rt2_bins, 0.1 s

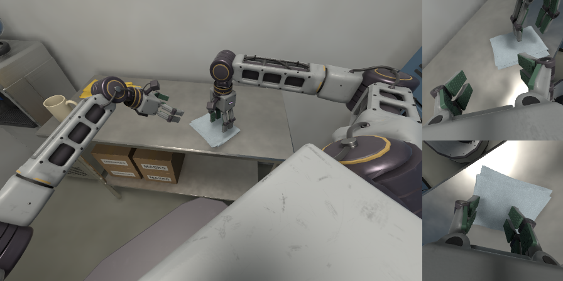R 468 -394 868, -2 0 -100, 100 2 -2, 62. L 600 -254 919, 1 -75 -67, -100 -1 0, 100. Camera 87 -50 1371, 50 -39 -77, -61 -79 0

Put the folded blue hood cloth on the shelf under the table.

0 127 129 120 128 128 128 113 128 128 128 128 128 128 27
